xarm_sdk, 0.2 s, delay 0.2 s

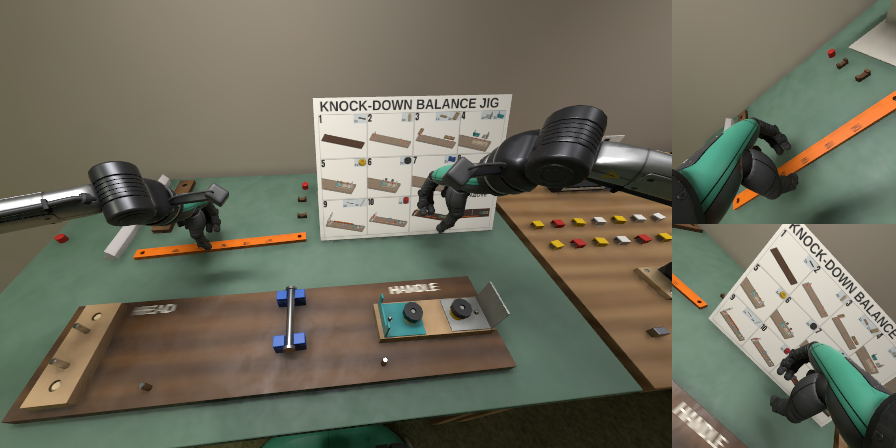R 451 -224 121, 0 1 -100, 98 20 1, 30, tips 15 24 124, 24 70 125, 7 69 125, -10 40 66, -21 39 59. L 507 226 45, -1 1 -100, -100 -6 1, 36, tips 15 -21 125, 24 -72 126, 7 -72 126, -10 -41 66, -21 -40 59. Base. Head -5 38. Camera 146 -8 435, 69 -7 -72, -9 -100 1
right.set_servo_cartesian([451.4, -224.3, 121.1, 179.7, -0.2, 101.5])
right.set_gripper_position(267)
right.move_thumb(15.3, 24.3, 124.1)
right.move_index(23.6, 69.7, 125.0)
right.move_middle(6.5, 69.2, 124.7)
right.move_ring(-10.0, 39.9, 65.8)
right.move_little(-21.0, 38.6, 59.1)
left.set_servo_cartesian([507.3, 226.4, 45.4, 179.4, 0.4, -86.5])
left.set_gripper_position(316)
left.move_thumb(14.6, -21.5, 124.8)
left.move_index(23.6, -71.8, 125.7)
left.move_middle(6.5, -72.5, 125.5)
left.move_ring(-9.6, -40.7, 65.5)
left.move_little(-20.8, -39.5, 59.0)
base.move(0.0, 0.0, 0.0)
head.move(-5.1, 37.9)

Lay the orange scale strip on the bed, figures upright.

right.set_servo_cartesian([451.4, -224.3, 121.2, 179.7, -0.2, 101.5])
right.set_gripper_position(269)
right.move_thumb(15.4, 24.2, 124.1)
right.move_index(23.6, 69.3, 124.9)
right.move_middle(6.5, 69.3, 124.6)
right.move_ring(-10.0, 39.8, 65.8)
right.move_little(-20.8, 38.7, 59.1)
left.set_servo_cartesian([510.7, 228.7, 36.2, 179.6, 0.5, -86.5])
left.set_gripper_position(313)
left.move_thumb(14.7, -21.3, 124.8)
left.move_index(23.6, -71.9, 125.7)
left.move_ring(-9.7, -40.8, 65.7)
left.move_little(-20.6, -39.5, 59.1)
base.move(0.1, -0.1, 0.0)
